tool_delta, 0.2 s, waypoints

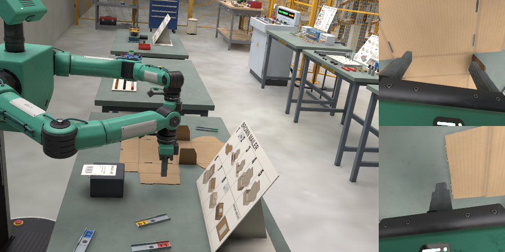R -32 702 1318, 0 100 -4, -11 4 99, 0. L -31 652 1652, 0 100 0, 15 0 99, 110. Base. Camera 760, 3 36 93, 100 -8 0

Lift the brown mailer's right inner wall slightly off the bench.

R500500500500500500501 L500500520 B500500500
